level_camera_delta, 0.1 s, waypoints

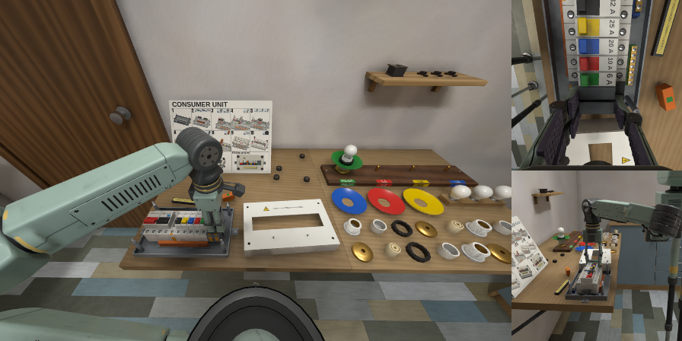R -113 437 276, -1 100 0, 1 0 100, 44. Base. Head 0 42. Camera 516, 0 67 74, 100 0 0

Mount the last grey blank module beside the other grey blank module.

R501510501500500499491 B500500500 E496500
